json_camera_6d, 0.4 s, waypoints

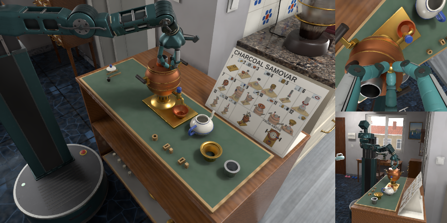R 13 -191 998, -4 74 67, -52 56 -65, 8, tips 0 -12 151, 10 6 151, -12 7 152. Base. Camera 778, 0 -74 -67
{"arm": {"position": [0.013, -0.191, 0.998], "rotation": [0.853, 0.376, -0.362, -0.520, 0.557, -0.647], "gripper": 0.008, "thumb": [0.000, -0.012, 0.151], "index": [0.010, 0.006, 0.151], "middle": [-0.012, 0.007, 0.152]}, "base": [0.000, 0.000, 0.000]}

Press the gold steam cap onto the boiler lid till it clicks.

{"arm": {"position": [0.013, -0.189, 1.000], "rotation": [0.853, 0.377, -0.362, -0.521, 0.558, -0.646], "gripper": 0.007, "thumb": [0.000, -0.014, 0.151], "index": [0.011, 0.006, 0.152], "middle": [-0.013, 0.007, 0.152]}, "base": [0.000, 0.000, 0.000]}
